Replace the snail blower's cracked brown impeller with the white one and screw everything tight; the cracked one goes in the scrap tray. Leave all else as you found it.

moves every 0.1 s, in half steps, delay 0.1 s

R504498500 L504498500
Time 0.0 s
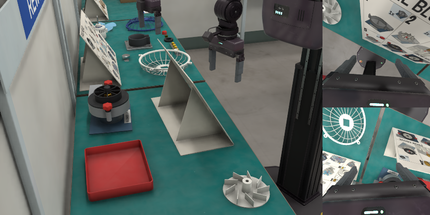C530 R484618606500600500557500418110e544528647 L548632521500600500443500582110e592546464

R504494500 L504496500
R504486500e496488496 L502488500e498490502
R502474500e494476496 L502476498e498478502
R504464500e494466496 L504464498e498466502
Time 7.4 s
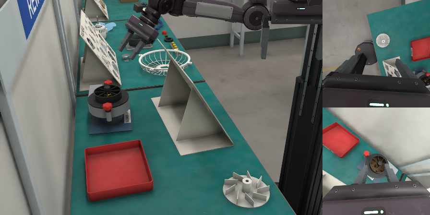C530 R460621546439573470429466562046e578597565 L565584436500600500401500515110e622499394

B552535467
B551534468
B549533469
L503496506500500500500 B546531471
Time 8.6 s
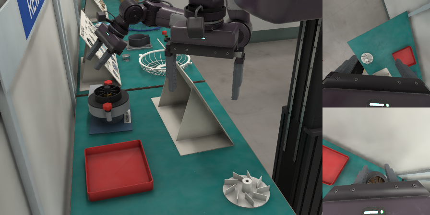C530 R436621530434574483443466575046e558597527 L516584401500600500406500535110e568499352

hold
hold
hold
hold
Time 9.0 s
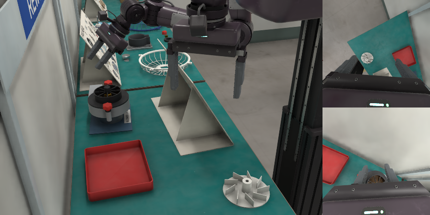C530 R437621531434573483443466575046e557597528 L517584402500600500406500534110e568499352

hold
hold
hold
R517506495507502467500
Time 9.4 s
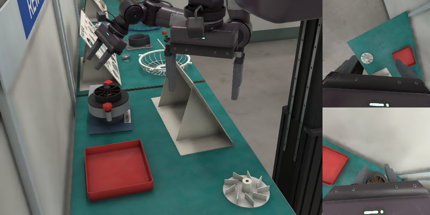C530 R437621531434573483443466575046e557597528 L517584402500600500406500534110e568499352

R530514489514506435500
R533530484516508428500e418490462
R534564481514508435500e451494504
R535590485510508445500e465498538
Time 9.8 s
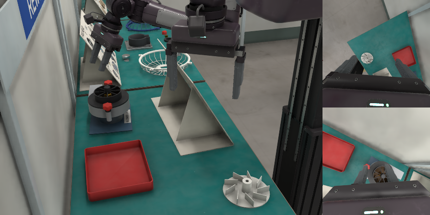C530 R441625529464593491436483575046e544596521 L517584402500600500406500534110e568499352

R531604499511508453500e466498546
R524600503509508466500e470496538
R513584502504510484500e487498525
R504554499
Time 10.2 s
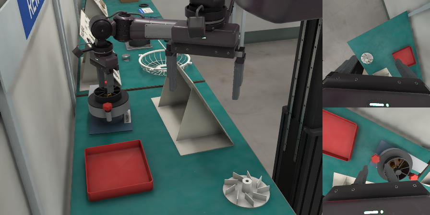C530 R447646527499600500438500578046e538595529 L517584402500600500406500534110e569499352

R504522499
R502502499501502502500
R502498499
hold
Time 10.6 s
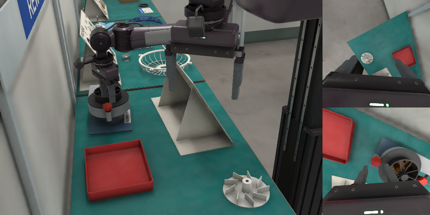C530 R448654526500600500441500581046e538595531 L517584402500600500406500534110e568499352

R500502500
R494508495
R490510495
R491510497
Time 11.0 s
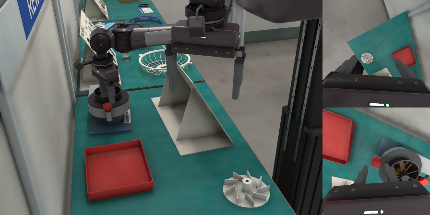C530 R447655526500600500441500581046e537595531 L517584402500600500406500534110e568499352

R495516497
R499530498
R501528502
R501512502
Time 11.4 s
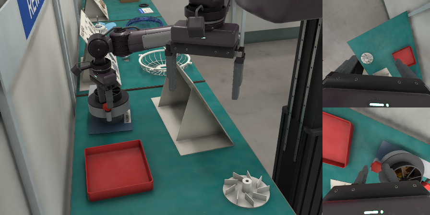C530 R445660525501600500441500581046e535595531 L517584402500600500406500534110e568499352

hold
hold
R502498501500500500460
R502500501500500500460
R501500502500500500460
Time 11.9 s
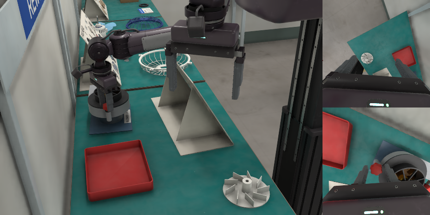C530 R445661525500600500441500581046e535595531 L517584402500600500406500534110e568499352

R501498502
R502498501500500500461
hold
R501498502498476501500
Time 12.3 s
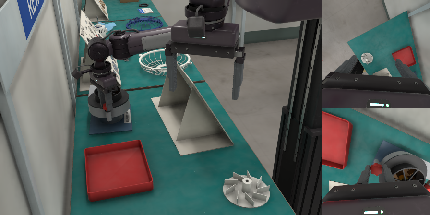C530 R445661525501600500441500581035e535595531 L517584402500600500406500534110e568499352

R501498502498432501500
R501496502500402500500
R501496504500392500500
R499496504500390500500
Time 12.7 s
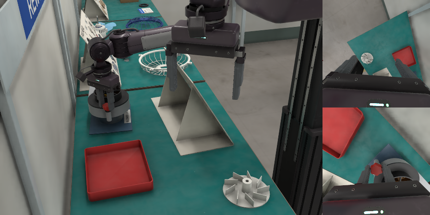C530 R446661524500600500408500539035e534594533 L517584402500600500406500534110e568499352

R499496504500390500500
R497496505500390500500
R495496506500392500500
R493496504500392500500
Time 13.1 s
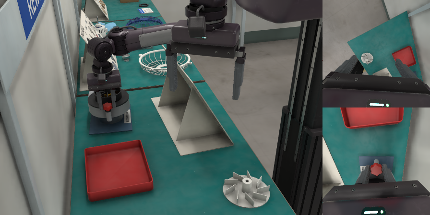C530 R446661524500600500409500459035e531593536 L517584402500600500406500534110e568499352

R493496504500390500500
R492496502501390502500
R492496502501390502500
R490496501499390502500e458476542
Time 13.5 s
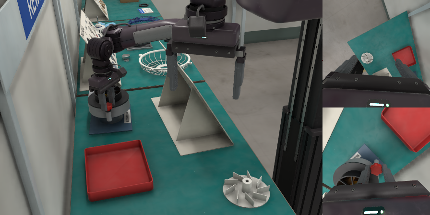C530 R447661525501600500468500405035e525590542 L517584402500600500406500534110e568499352

R490496501499392502500e459472546
R489494499499392502500
R491494497497392503500
R491494497497390503500
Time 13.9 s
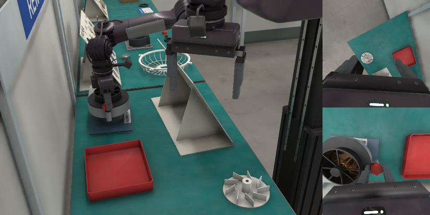C530 R447661525502600501547500412035e518585551 L517584402500600500406500534110e568499352

R492494494497390503500
R494494493496392501500
R496494493496392501500
R497494490496390499500
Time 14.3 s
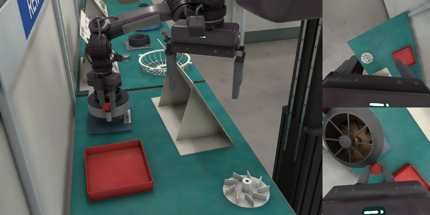C530 R446661526501600501594500465034e514581556 L517584402500600500406500534110e568499352

R497494490498390499500
R500494492498390499500
R502494491498390499500
R502494491498390499500e483484505
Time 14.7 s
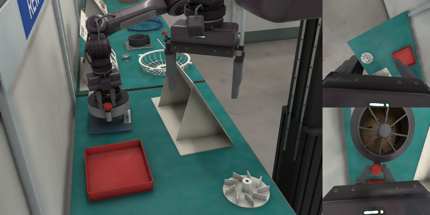C530 R445661526500600501584500554034e509575561 L517584402500600500406500534110e568499352

R504496493498390499500
R505496494498390501500
R505494494498392501500
R505494496499416498514
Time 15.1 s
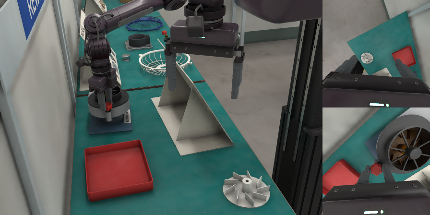C530 R445661525500600500518500598034e506571563 L517584402500600500406500534110e569499352

R505494496499458498511
hold
hold
hold
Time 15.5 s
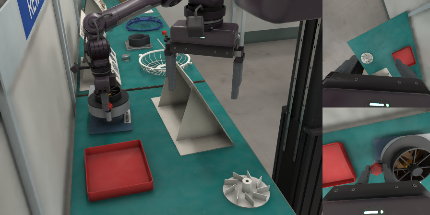C530 R445661525500600501490500600037e505570564 L517584402500600500406500534110e569499352

hold
R502500501500522500500
R502500499500564500500 L500500500
R504500499500594500500
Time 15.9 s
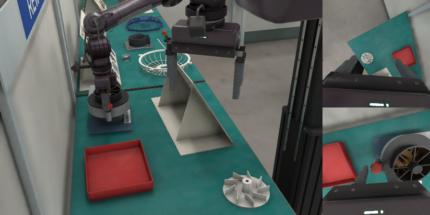C530 R446660525500600500504500600045e506571563 L517584402500600500406500534110e569499352

R504498501500602500500
R502498501500604500500
R502498499500604500500e515522479
R502498499500604500500
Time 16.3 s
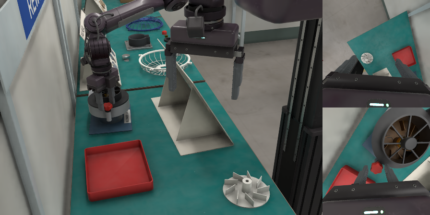C530 R445660525501600500573500569045e510575561 L517584402500600500406500534110e569499352

R502498501502602499500
R501498502502602499500
R502500499500602500500
R502500499501602502500
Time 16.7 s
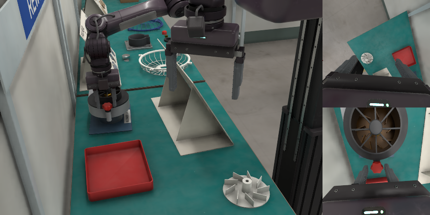C530 R445660525501600500600499497045e513579557 L517584402500600500406500534110e568499352

R502498501502602501500
R502498501500604500500e515522468
R502500501500604500500
R502500499500602500500
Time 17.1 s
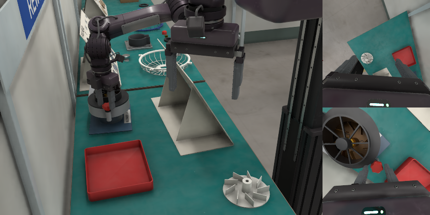C530 R445660525500600500569499427045e517584552 L517584402500600500406500534110e568499352

R502498499500602500500
R502496499500602500500
R502498499502602499500
R502498499502602499500
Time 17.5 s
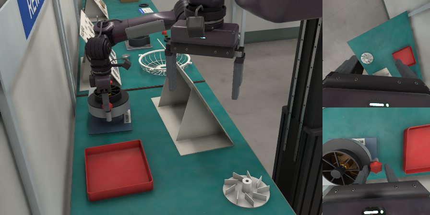C530 R445660525500600499507499400045e521588546 L517584402500600500406500534110e568499352

R502500501500602500500
R502498501501602502500
R502500501501602502500
R502498501501602502500
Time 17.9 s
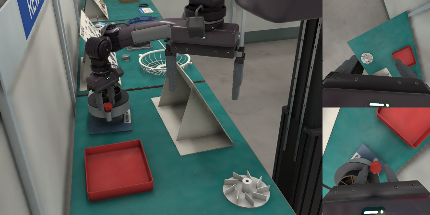C530 R445660525501600500434500425045e527592539 L517584402500600500406500534110e568499352

R502498501500602500500
R502498501502602499500
R500498500502600501500
R500498500501602502500
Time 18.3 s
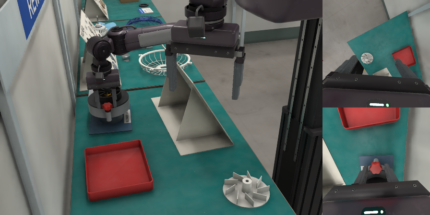C530 R445660525501600500400501503045e534594533 L517584402500600500406500534110e568499352

R501498502500602500500
R501498502500602500500
R500498500502602501500
R502500499502602501500
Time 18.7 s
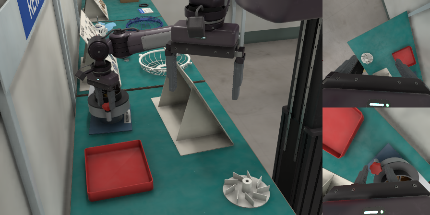C530 R445660525501600499425501566045e535595530 L517584402500600500406500534110e568499352

R502500501500602500500e487498479
R502498501500578500500
R502498499502536499500
hold
